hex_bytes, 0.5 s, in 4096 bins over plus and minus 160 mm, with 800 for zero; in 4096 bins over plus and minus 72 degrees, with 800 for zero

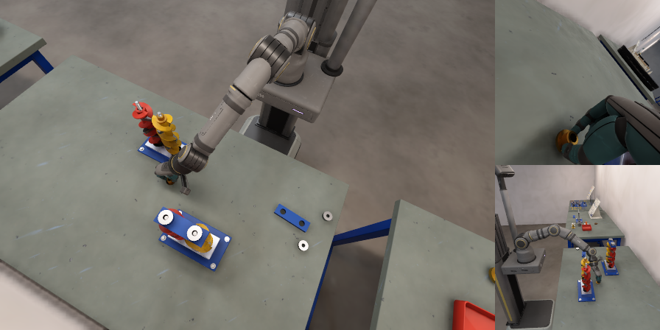R -208 723 273, 0 100 0, -98 0 20, 5, tips 13 28 104, 13 54 105, 5 36 60. Base. Camera 1502, 7 90 42, 100 -8 0

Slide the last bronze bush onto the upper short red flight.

8259843177FF800711FFF7FA7AE81B7F08418138028037C9800800800
